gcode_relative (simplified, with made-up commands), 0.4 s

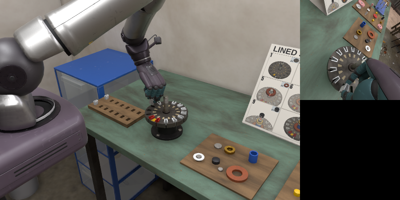R 512 49 115, 0 24 -97, -4 -97 -24, 6, tips 17 31 124, 17 58 126, 7 45 62, -10 43 56, -22 42 51. Base. Camera -128 -538 592, 64 60 -48, 66 -75 -6

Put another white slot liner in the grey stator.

G91 G1 X0.2 Y-6.7 Z-5.0 A-0.3 B0.0 C0.0 S0.0
